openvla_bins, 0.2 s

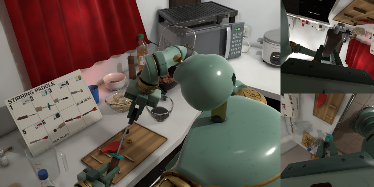R -24 75 953, -34 78 53, 93 35 8, 15. L -99 269 995, 61 -34 71, -79 -26 55, 26. Base. Camera 1801, -8 -86 -51

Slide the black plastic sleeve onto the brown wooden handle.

125 131 143 128 128 128 1 128 128 128 128 128 128 0 128 128 128
